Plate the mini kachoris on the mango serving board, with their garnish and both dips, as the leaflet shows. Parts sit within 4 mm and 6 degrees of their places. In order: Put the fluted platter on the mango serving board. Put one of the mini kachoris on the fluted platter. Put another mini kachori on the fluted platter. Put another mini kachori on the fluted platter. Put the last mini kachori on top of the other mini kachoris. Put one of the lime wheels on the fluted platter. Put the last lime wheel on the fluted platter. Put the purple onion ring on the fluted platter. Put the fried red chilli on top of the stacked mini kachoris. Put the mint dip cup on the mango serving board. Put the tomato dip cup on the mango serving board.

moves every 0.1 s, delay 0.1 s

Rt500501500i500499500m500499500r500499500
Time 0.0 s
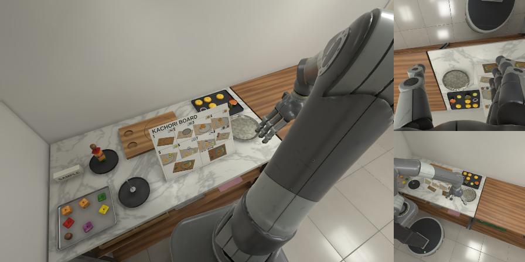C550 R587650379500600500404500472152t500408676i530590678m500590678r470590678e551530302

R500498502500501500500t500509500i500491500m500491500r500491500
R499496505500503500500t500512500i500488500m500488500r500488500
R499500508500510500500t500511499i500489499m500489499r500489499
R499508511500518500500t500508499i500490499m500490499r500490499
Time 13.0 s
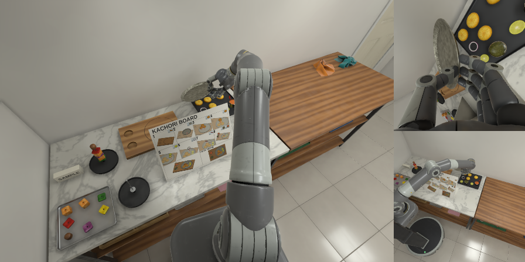C550 R517673472449583524575556465000t500489674i530506676m500509677r470506676e537583363

R453502479500484500500
R453502479500485500500
R453501478500486501500
R454501477500488501500
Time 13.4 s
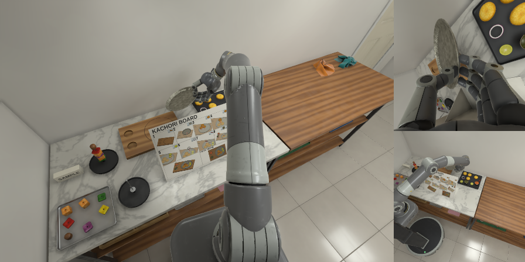C550 R496674463445583511582556485000t500489675i530506676m500509677r470506676e530581363

R456502477500490501500e486493498
R457502477499492500500e486492496
R461502478499494500500
R464503480500494501500
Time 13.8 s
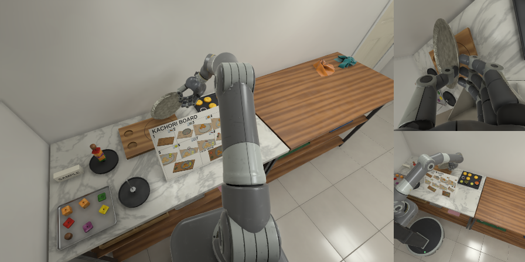C550 R476675453444583502583556498000t500489675i530506676m500509677r470506676e523577361

R468504483500495501500
R473505485500496501500
R477506486500496501500
R483508490500497500500
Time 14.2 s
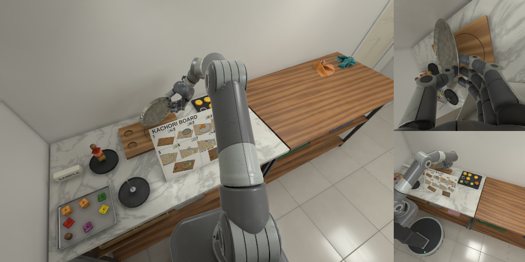C550 R461677444444583497582556505000t500489675i530506676m500509677r470506676e517575360

R488511493499498500500
R494511497
R499508500500500501500
R501504500
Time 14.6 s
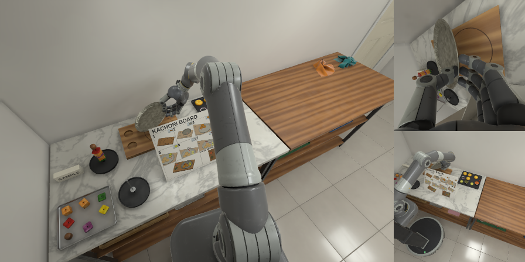C550 R455682441444583495583556507000t500489675i530506676m500509677r470506676e514577360

R501502499
R500501500
hold
hold
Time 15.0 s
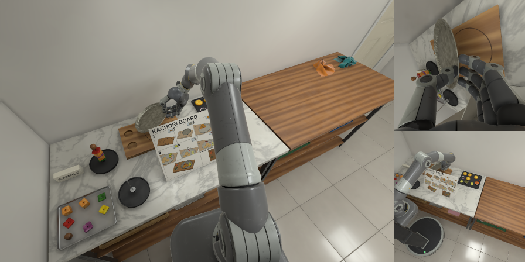C550 R455683441444583495582556507000t500489675i530506676m500509677r470506676e514577361

hold
R501504499
R503509499
R504513500
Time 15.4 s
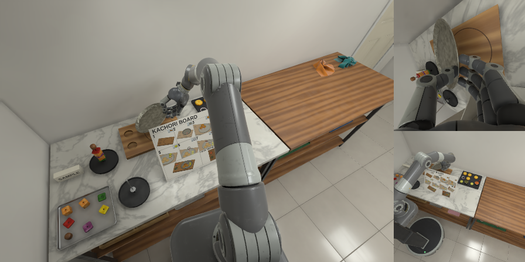C550 R455685441444583495582556507000t500489675i530506676m500509677r470506676e514578361

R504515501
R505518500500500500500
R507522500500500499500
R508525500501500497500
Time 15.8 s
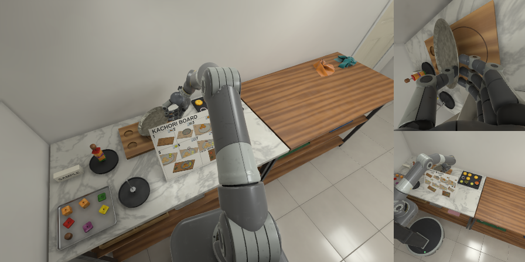C550 R458692441444583495583556507000t500489675i530506676m500509677r470506676e515582363

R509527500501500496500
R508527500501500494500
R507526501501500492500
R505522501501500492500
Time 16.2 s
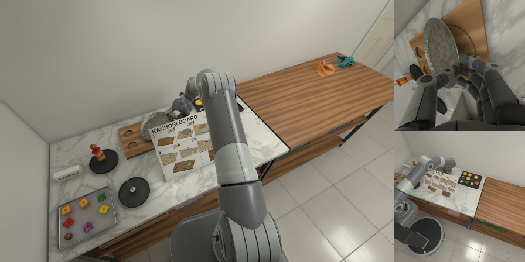C550 R461705441451587496587549508000t500489674i530506676m500509677r470506676e513587365

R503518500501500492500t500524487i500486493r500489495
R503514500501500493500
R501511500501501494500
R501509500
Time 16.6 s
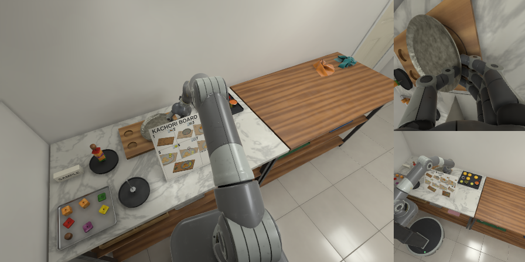C550 R463712442461592497591540508000t500490674i530507677m500510678r470507677e507592365

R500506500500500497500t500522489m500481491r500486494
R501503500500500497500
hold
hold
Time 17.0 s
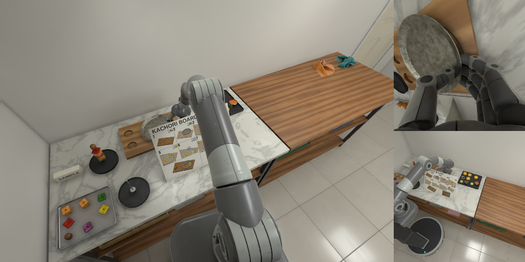C550 R463715442464593497593536508000t500491673i530508677m500510678r470508677e505593365

R500500500t500517492i500487494m500484492r500488494
Rt500507497i500495498m500494497r500495498
Rt500499500i500501500m500501500r500501500
Rt500498500i500502500m500502500r500502500
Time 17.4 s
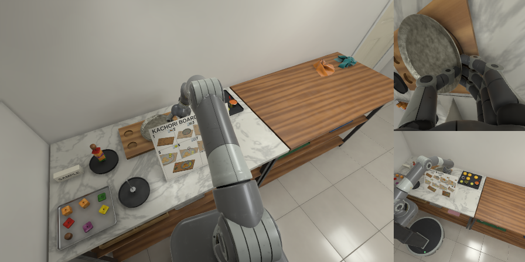C550 R463715442464593497593536508000t500490673i530509678m500511678r470509678e504593365

Rt500497500i500503500m500503500r500503500
Rt500496500i500503499m500504499r500503499
Rt500489502i500510500m500510500r500510500
Rt500488502m500511500
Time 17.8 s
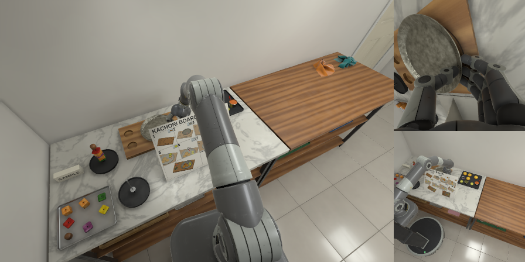C550 R463715442464593497593536508004t500487674i530512677m500514678r470512678e504593365

Rt500492502m500510501
Rm500508501r500505501
R501502500500500499500i500503501
R501502499500500497500r500504501
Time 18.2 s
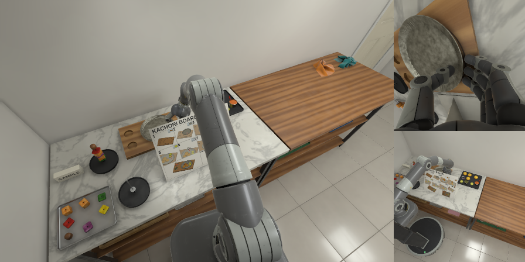C550 R463714442465593497593535508020t500477676i530520677m500521677r470519678e504593365

R501502499500501494500
R501502498500502491500i500503501
R502502497501503489500m500504502r500504501
R503502497501504487500m500503502
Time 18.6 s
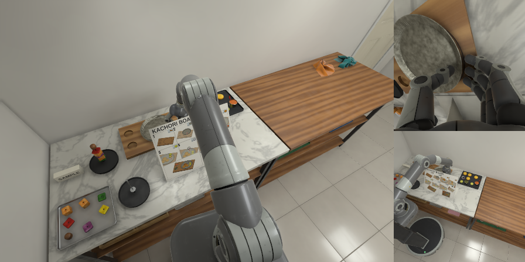C550 R464714441474597498596526506022t500477676i530520678m500523677r470521678e499592363

R503502496500505484500m500502502
R502503495500507482500i500501500m500501501
R501502492500509482500i500499500m500500501r500499500
R500501487499513487500
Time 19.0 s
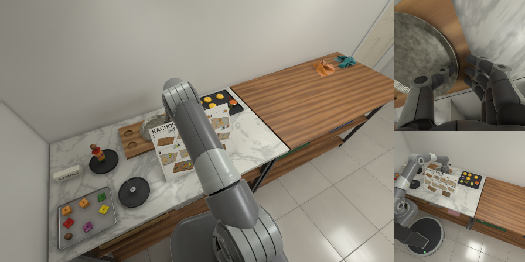C550 R465715440498600500600502497023t500477676i530523679m500524679r470523679e486593358

R499501483499517494500m500498499r500498499
R498502483499518498500m500497499
R497502484500516499500
R500502486500512499500t500499500
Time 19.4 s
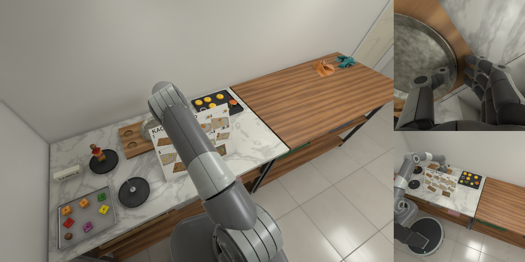C550 R465715433505600499596495473022t500477676i530521678m500522678r470521678e477592353

R505502488499508500500
R508502491499504500500
R507502495t500500501
R505502497
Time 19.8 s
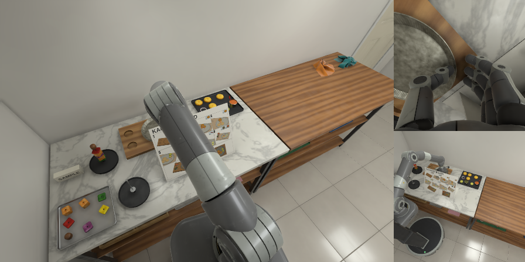C550 R466715429505600498593495463022t500476676i530521678m500521678r470521678e476589351

hold
hold
Rt500501500
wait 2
R502503502500497499500t500502500
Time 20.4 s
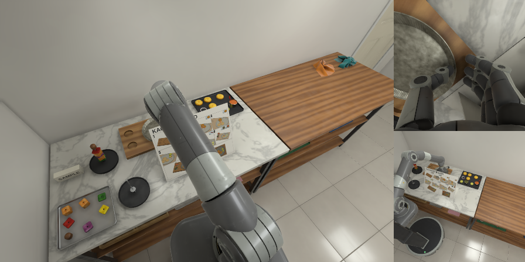C550 R467714429505600498593495463022t500476676i530521678m500521678r470521678e476588351

R502503506500493498500
R502503509500489498500
R502503511501486498500t500501500
R503502515502483497500
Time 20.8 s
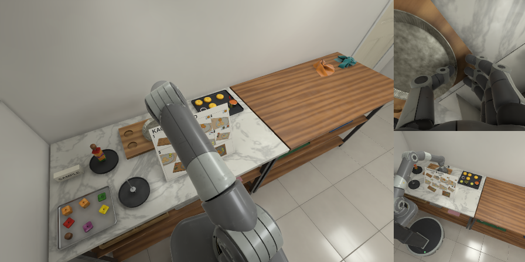C550 R467714431506600499596494473020t500478676i530521678m500521678r470521678e477589352

R502502518503481497500t500499500
R500502522504478497500
R499502525505474497500t500498500
R496502527506471497500
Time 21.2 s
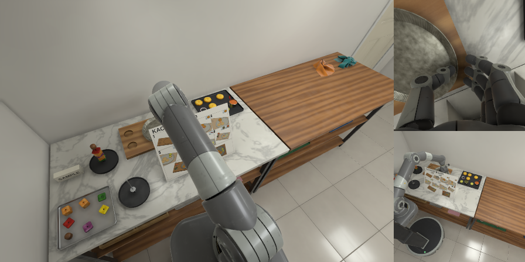C550 R468714439510599506600490501019t500479675i530521678m500521678r470521678e478592354

R492502528506470498500t500497501
R489502527507470499500t500496501
R488502526507471500500
R486502522506473500500
